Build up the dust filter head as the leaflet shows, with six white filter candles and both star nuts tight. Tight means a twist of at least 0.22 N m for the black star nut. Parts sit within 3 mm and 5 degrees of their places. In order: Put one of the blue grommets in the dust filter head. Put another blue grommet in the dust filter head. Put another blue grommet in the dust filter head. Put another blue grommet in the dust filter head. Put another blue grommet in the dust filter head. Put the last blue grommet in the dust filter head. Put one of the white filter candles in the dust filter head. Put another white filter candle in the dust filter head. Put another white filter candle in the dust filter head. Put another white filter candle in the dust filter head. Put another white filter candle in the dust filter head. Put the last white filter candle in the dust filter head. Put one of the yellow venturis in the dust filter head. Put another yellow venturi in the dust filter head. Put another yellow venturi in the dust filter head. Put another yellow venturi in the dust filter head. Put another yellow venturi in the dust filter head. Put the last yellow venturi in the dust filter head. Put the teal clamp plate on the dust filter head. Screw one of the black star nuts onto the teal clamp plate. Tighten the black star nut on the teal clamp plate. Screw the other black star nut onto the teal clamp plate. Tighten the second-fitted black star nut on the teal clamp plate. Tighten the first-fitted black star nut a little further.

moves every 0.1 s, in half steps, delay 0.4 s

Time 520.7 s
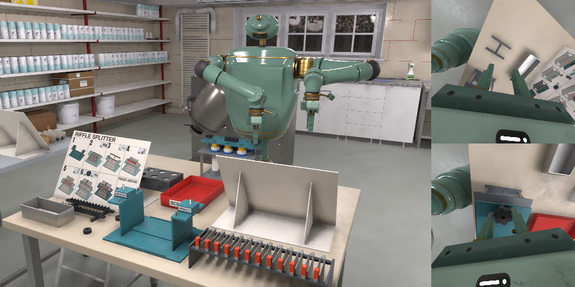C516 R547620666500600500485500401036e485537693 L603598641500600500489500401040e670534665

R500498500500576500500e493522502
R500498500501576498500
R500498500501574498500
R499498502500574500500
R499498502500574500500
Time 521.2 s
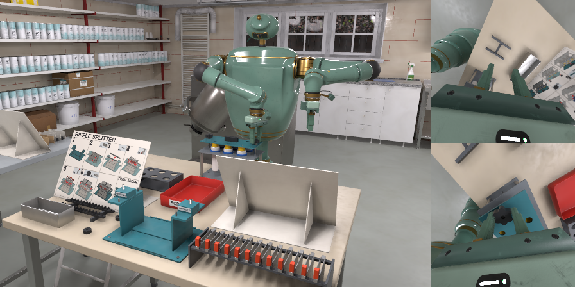C516 R547620666500600500423500436036e484540693 L603598640500600500489500401040e670534665

R499498502500576500500
R499496502500576500500
R499496502500574500500
R500496500500576500500
R500496500500576500500
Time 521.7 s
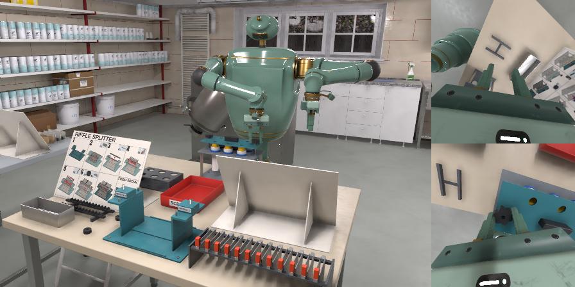C516 R547620666500600500400500503036e482546694 L603598640500600500489500401040e670535665

R500496500500574500500
R500496500500574500500
R500496500500576500500
R500496500500576500500
R499496502500574500500
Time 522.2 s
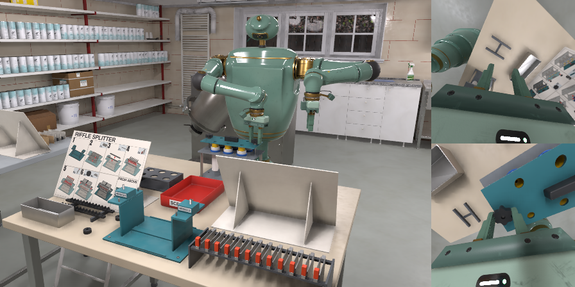C516 R547620666500600500428500569036e482551695 L603598641500600500489500401040e670535665

R499496502500574500500
R499496502500574500500
R499496502500570500500e501526508
R500496500500544500500
hold
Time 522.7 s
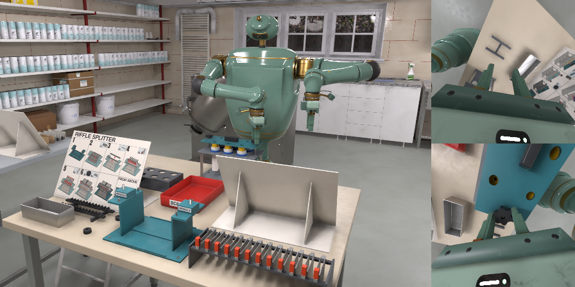C516 R547620666500600500492500600036e481556696 L603598640500600500489500401040e670535665

hold
hold
R499496502498498499514
R499496502498498499512
hold
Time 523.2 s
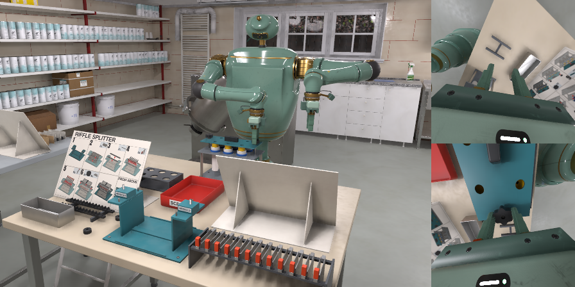C516 R547620666499600500533500594036e482561697 L603598641500600500489500401040e670535665

hold
R502500501502476501500
R502500501502434501500
R500500500500404500500
R499498502500396500500
R499498502500396500500
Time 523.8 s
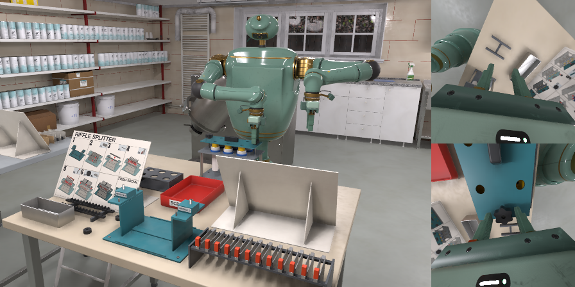C516 R546620666500600499532501595048e481561698 L603598641500600500489500401040e670535665

R499500502501396498500
R500500500501396498500
R500498500498396499500
R500498500498396499500
R502498501500396500500
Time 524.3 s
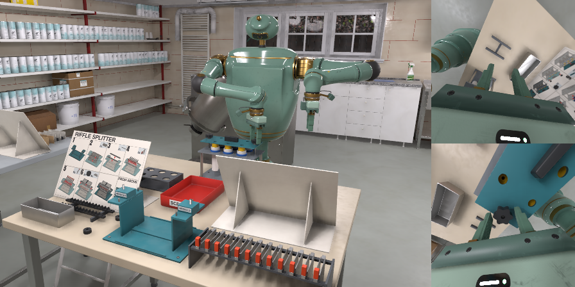C516 R547620666500600500451500587048e481554695 L603598641500600500489500401040e670535665

R502498501500396500500
R499500502500398500500
R499500502500396500500
R500498500500396500500
R500498500500396500500
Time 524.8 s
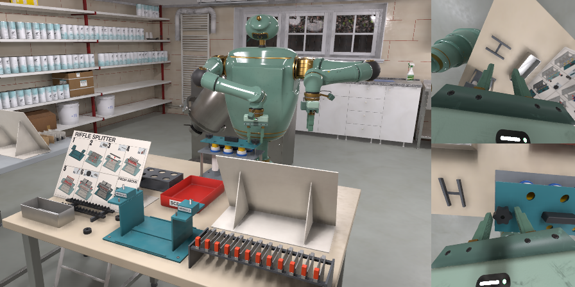C516 R547620666500600500400500505048e482546694 L603598641500600500489500401040e670535665

R500498500500396500500
R499498502500396500500
R499498502500396500500
R502498501501396498500
R502498501500396500500
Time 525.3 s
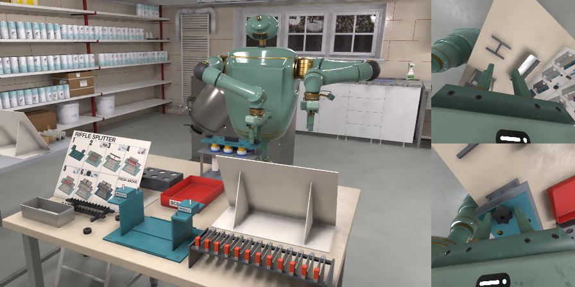C516 R547620666500600500442500418048e484539693 L603598641500600500489500401040e670535665

R499500502500396500500
R499500502500394500500e503494500
R500500500500396500500
R502500501500398500500
R502498501500396500500
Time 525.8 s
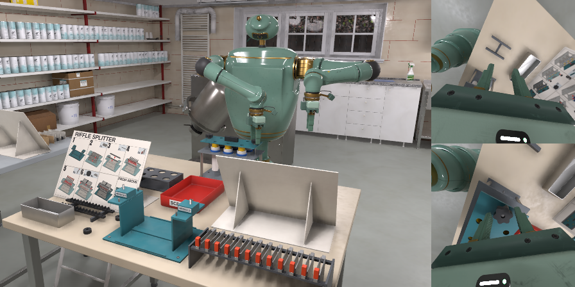C516 R547620666500600500538500407048e487534692 L603598641500600500489500401040e670535665

R500498500500396500500
R500500500500420500500
R500500503500462500500
R499498502
hold
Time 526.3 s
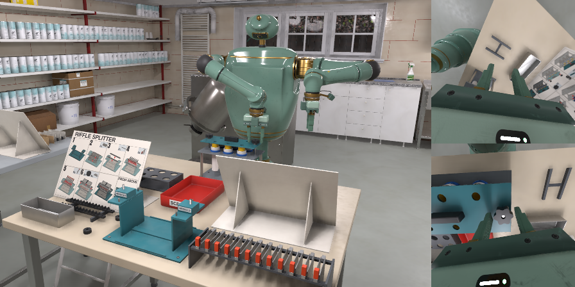C516 R547620666500600500599500483048e488531692 L603598640500600500489500401040e670535665

hold
R500500500500506500500
R500502500500510500460
R500502500500508500460
R500500500500502500460
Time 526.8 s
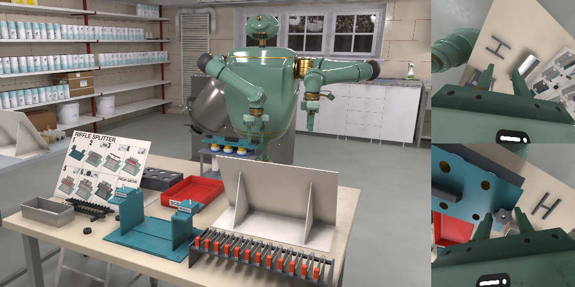C516 R547620666500600500598500519048e489529692 L603598641500600500489500401040e670535665

R499500502500500500490
R499500502500502500490
R499500502500512500490
R500500500500522500500
R500500500500526500500
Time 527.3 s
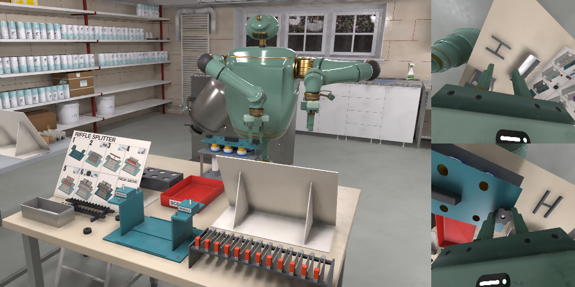C516 R547620666500600500599500515036e489530692 L603598641500600500489500401040e670535665

R500500500500528500500
R499500502500528500500
R499500502500526500500
R500500500500526500500
R500500500500528500500
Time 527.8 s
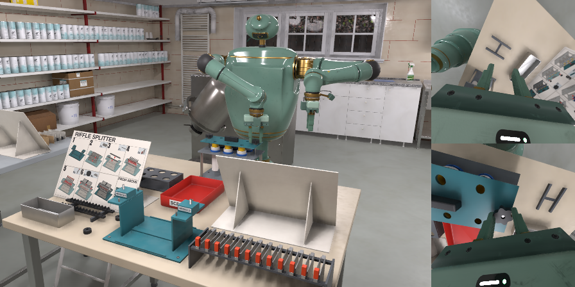C516 R547620666500600500600500498036e489530692 L603598641500600500489500401040e670535665

R500502500500528500500
R500502500500526500500
R500502500500526500500
R500502500500526500500
R500502500500526500500
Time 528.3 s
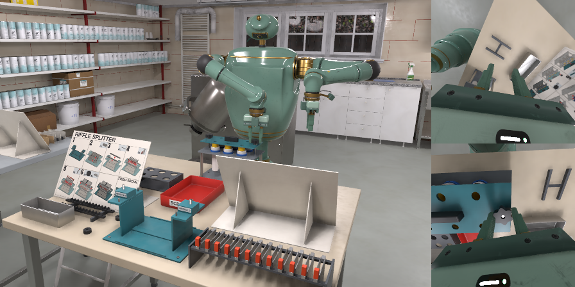C516 R547620666500600500596500472036e488531692 L603598641500600500489500401040e670535665

R500500500500528500500
R500500500500528500500
R500500500500526500500
R500500500500526500500
R500500500500528500500
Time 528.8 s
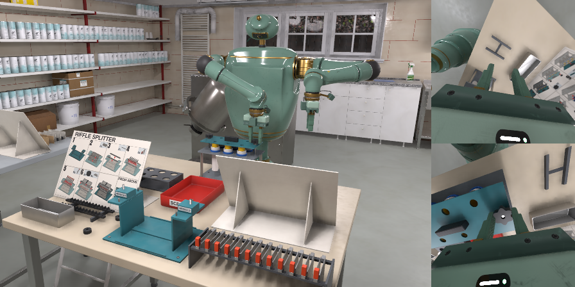C516 R547620666500600500586500448036e488532692 L603598641500600500489500401040e670535665

R500500500500528500500
R500500500500526500500
R500500500500526500500
R500500500500526500500
R500500500500526500500
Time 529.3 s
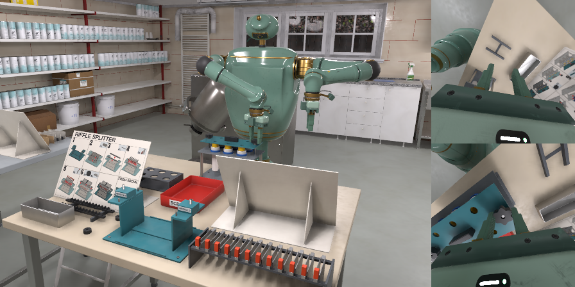C516 R547620666500600500569500427036e487533692 L603598641500600500489500401040e670535665

R500500500500528500500
R500500500500528500500
R500500500500526500500
R500500500500526500500
R500500500500528500500
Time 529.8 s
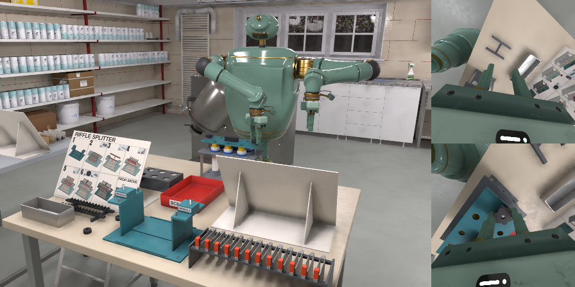C516 R547620666500600500548500412036e487534692 L603598641500600500489500401040e670535665

R500500500500526500500
R500500500501524498500
R500500500501516498500
hold
hold
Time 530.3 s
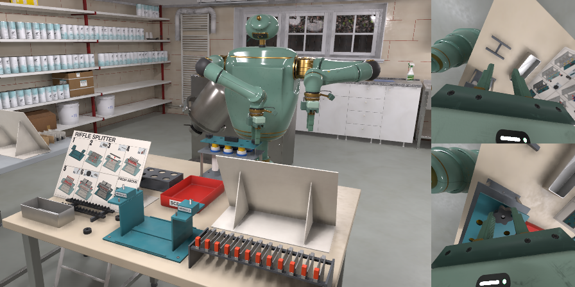C516 R547620666500600500523500403036e486535692 L603598641500600500489500401040e670535665

R500500500500506500500
R500500500500512500500
R500500500500512500500
R499500502500512500500
R500500500500514500500
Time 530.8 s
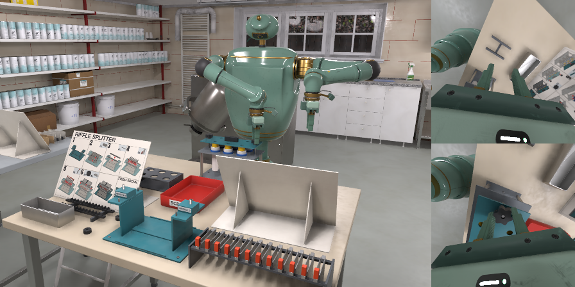C516 R547620666500600500513500401036e486535692 L603598641500600500489500401040e670535665

R500500500500514500500
R500500500500514500500
R500500500500514500500
R500500500500514500500
R500500500500514500500
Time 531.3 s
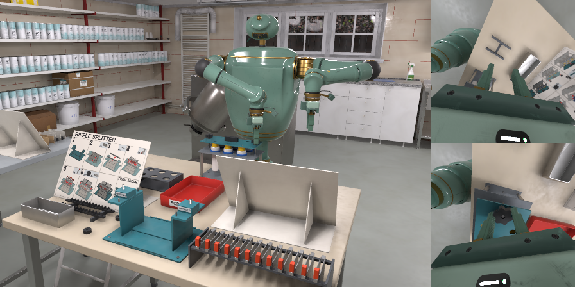C516 R547620666500600500501500400036e486536692 L603598641500600500489500401040e670535665

R500500500500512500500
R500500500500512500500
R499500502500514500500
R497500500500514500500
R499500502500514500500e493510502
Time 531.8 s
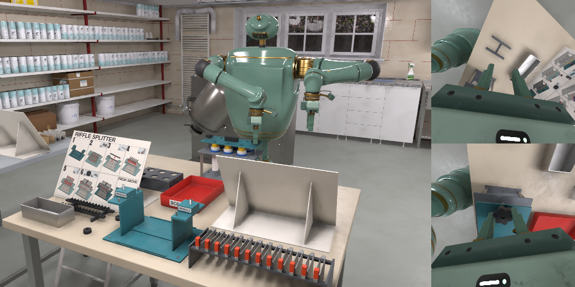C516 R547620666500600500488500401036e486536692 L603598641500600500489500401040e670535665

R499500502500514500500
R500500500500514500500
R500500500500514500500
R500500500500514500500
R500500500500512500500
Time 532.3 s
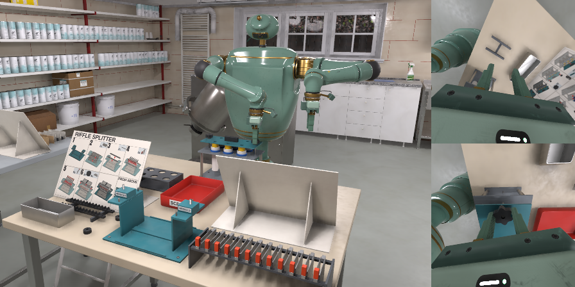C516 R547620666500600500475500403036e485538693 L603598640500600500489500401040e670535665

R500500500500512500500
R500500500500514500500
R500500500500514500500
R498500499500514500500
R500500500500514500500
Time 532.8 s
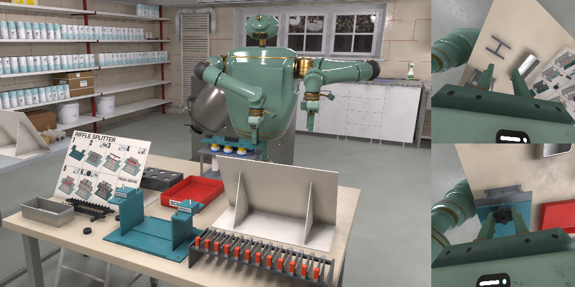C516 R547620666500600500464500407036e485539693 L603598641500600500489500401040e670535665

R500500500500514500500
R500500500500514500500
R500500500500512500500
R499500502500512500500
R499500502500514500500
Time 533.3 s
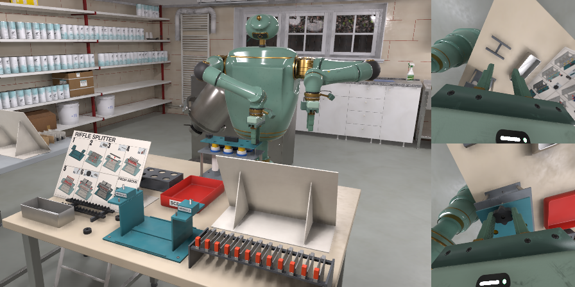C516 R547620666500600500452500412036e485539693 L603598641500600500489500401040e670535665

R499500502500514500500
R499500502500514500500
R499500502500514500500
R499500502500514500500
R499500502500514500500
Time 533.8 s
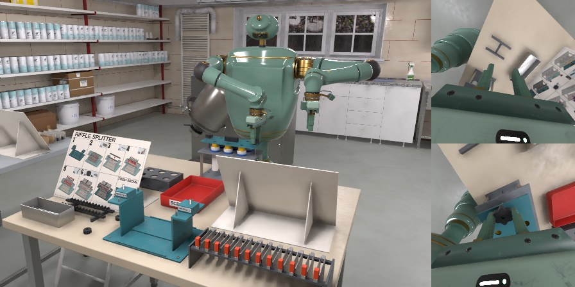C516 R547620666500600500440500420036e484540693 L603598640500600500489500401040e670535665

R500500500500512500500
R500500500500512500500
R500502500500514500500
R500502500500514500500
R500502500500514500500
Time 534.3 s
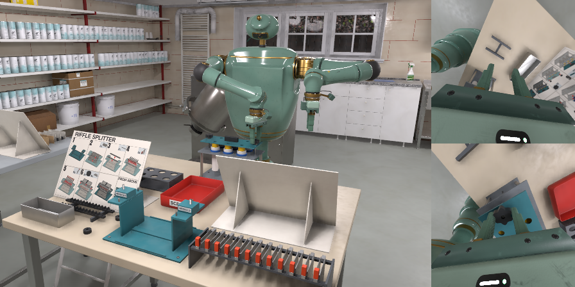C516 R547620666500600500430500429036e484541693 L603598640500600500489500401040e670535665

R499502502500514500500
R499502502500514500500
R499500502500514500500
R499500502500514500500
R500500500500514500500
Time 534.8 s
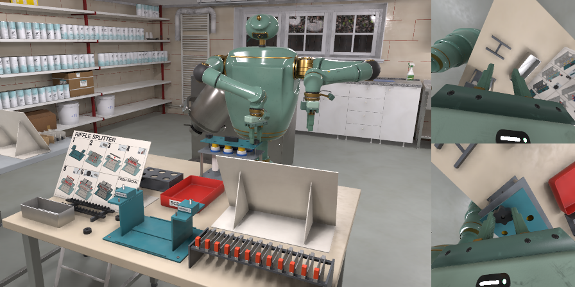C516 R547620666500600500421500438036e484541693 L603598641500600500489500401040e670535665

R500500500500512500500
R500500500500512500500
R500500500500512500500
R500500500500508500500
hold
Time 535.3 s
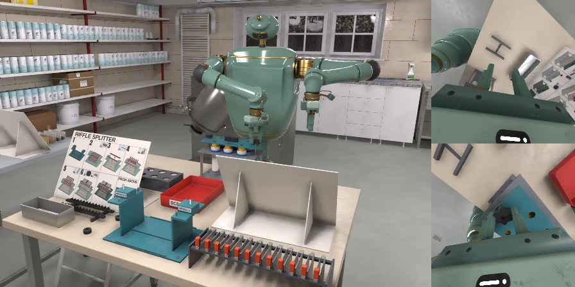C516 R547620666500600500414500449036e484542693 L603598641500600500489500401040e670535665

hold
R499500502500506500500
R499500502500512500500
R499500502500514500500
R499500502500514500500
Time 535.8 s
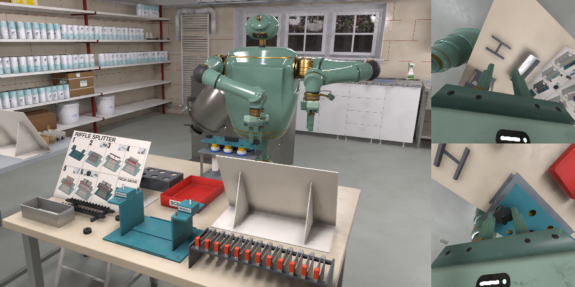C516 R547620666500600500410500455036e484543693 L603598641500600500489500401040e670535665

R499500502500514500500
R499500502500514500500
R499500502500514500500
R499500502500514500500
R499500502500514500500
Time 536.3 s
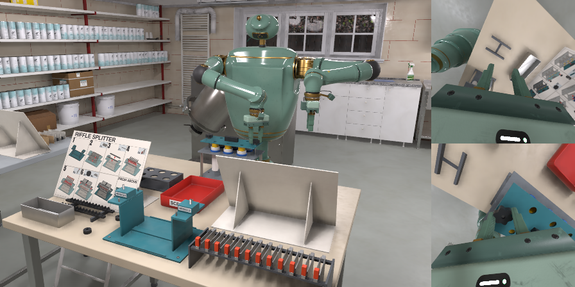C516 R547620666500600500406500466036e483543693 L603598640500600500489500401040e670535665

R500500500500514500500
R498500499500514500500
R498500499500512500500
R499500502500512500500
R499500502500514500500
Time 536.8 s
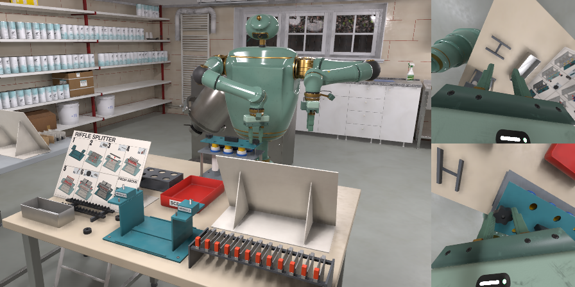C516 R547620666500600500402500479036e483544693 L603598640500600500489500401040e670535665

R499500502500514500500
R499500502500514500500
R499500502500514500500
R500500500500514500500
R500500500500510500500
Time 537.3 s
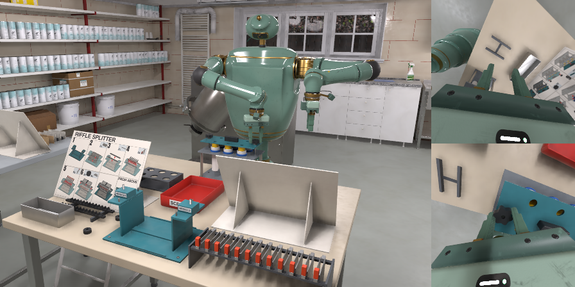C516 R547620666500600500400500491036e483545694 L603598640500600500489500401040e670535665

R500500500500506500500
R500500500500506500500
R500500500500506500500
R500500500500506500500
hold
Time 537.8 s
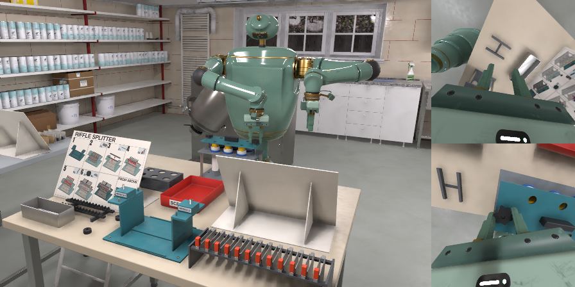C516 R547620666500600500400500502036e483546694 L603598641500600500489500401040e670535665

R500500500500504500500
R500500500500506500500
R500500500500506500500
R499500502500506500500
R499500502500506500500
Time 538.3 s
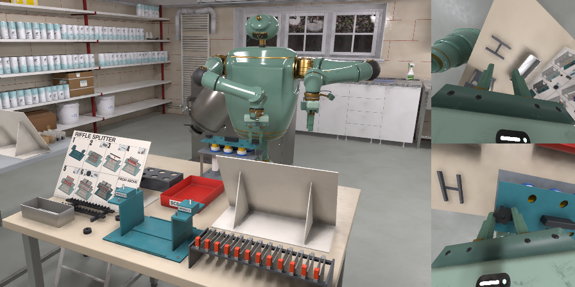C516 R547620666500600500400500505036e483546694 L603598641500600500489500401040e670535665

R500500500500498500500
hold
hold
hold
hold
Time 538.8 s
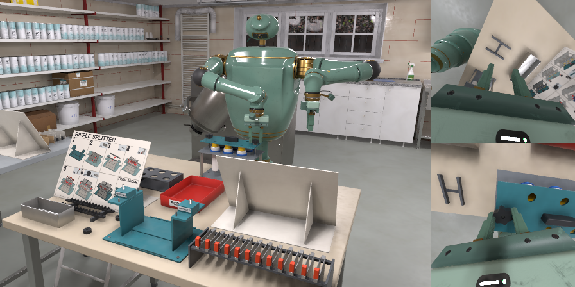C516 R547620666500600500400500510036e483546694 L603598640500600500489500401040e670535665

R500500500500500500500
R500500500500502500500
R500500500500504500500
R500500500500506500500
R500500500500508500500
hold
R500500500500506500500
R500500500500506500500
hold
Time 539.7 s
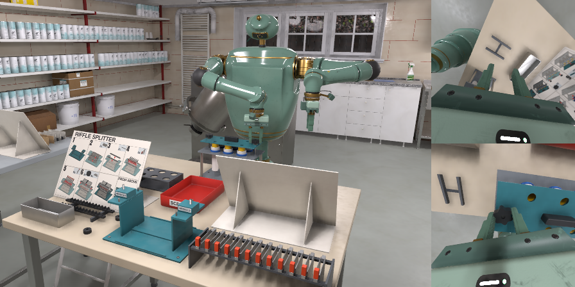C516 R547620666500600500401500510036e483546694 L603598641500600500489500401040e670535665

hold
R500500500500504500500
R500500500500506500500
R500500500500506500500
R500500500500506500500
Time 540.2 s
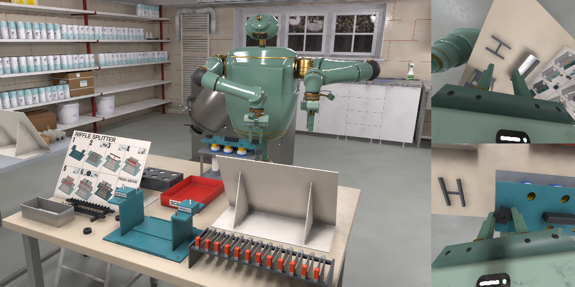C516 R547620666500600500401500514036e483546694 L603598641500600500489500401040e670535665

R500500500500506500500
R500500500500506500500
R499500502500506500500
R499500502500508500500
R499500502500508500500
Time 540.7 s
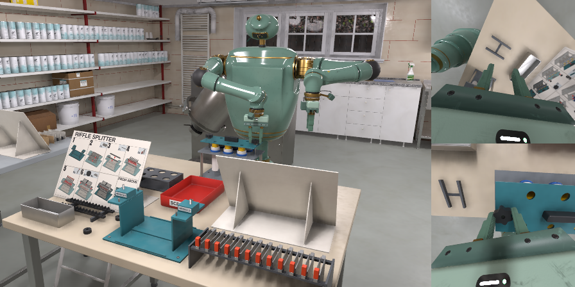C516 R547620666500600500402500517036e483547694 L603598641500600500489500401040e670535665

R499500502500506500500
hold
hold
R500500500500504500500
R500500500500506500500
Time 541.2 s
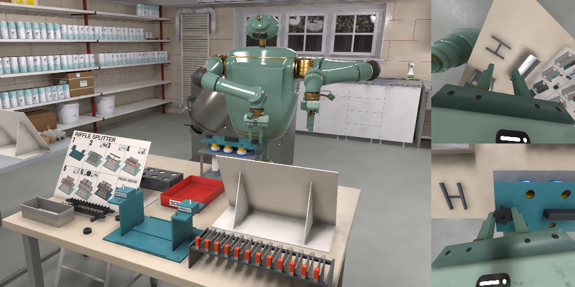C516 R547620666500600500402500522036e482547694 L603598640500600500489500401040e670535665

R500500500500508500500
hold
R500500500500506500500
R500498500500508500500
R500498500500508500500
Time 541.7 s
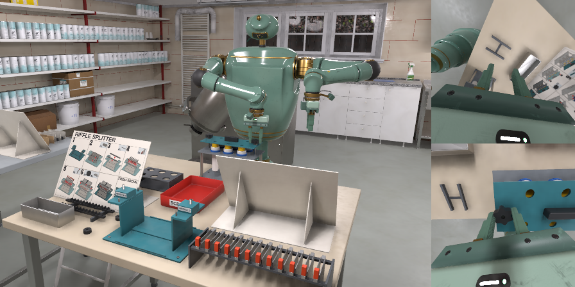C516 R547620666500600500403500524036e482547694 L603598641500600500489500401040e670535665

R500498500500508500500
hold
R500498500500506500500
hold
hold
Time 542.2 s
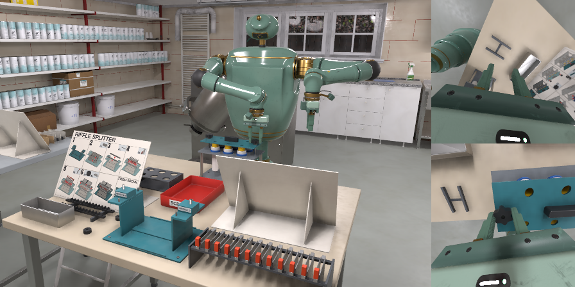C516 R547620666500600500404500529036e482547694 L603598641500600500489500401040e670535665

hold
hold
hold
hold
hold
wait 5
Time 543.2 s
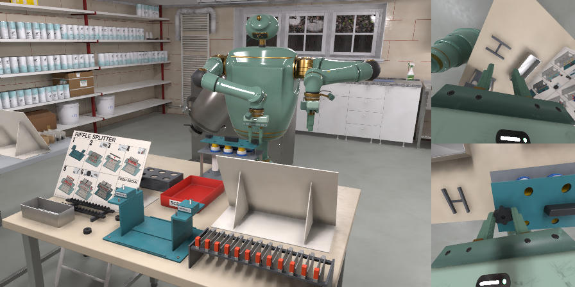C516 R547620666500600500405500531036e482548694 L603598641500600500489500401040e670535665

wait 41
R502498501499504502500
R502498501499506502500
R502500501500508500500
R502500501500508500500
R502500501500506500500
R502500501500506500500
hold
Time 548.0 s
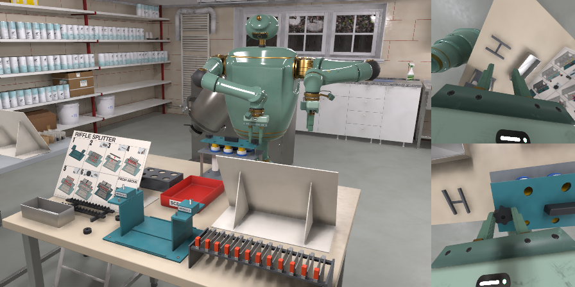C516 R547620666500600500406500533036e482548694 L603598640500600500489500401040e670535665

R502500501500506500500
hold
hold
R502500501500506500500
hold
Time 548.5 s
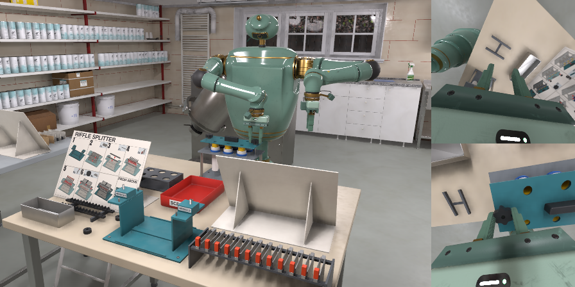C516 R547620666500600500406500535036e482548694 L603598640500600500489500401040e670535665

hold
R502500501500506500500
hold
hold
R502500501500506500500
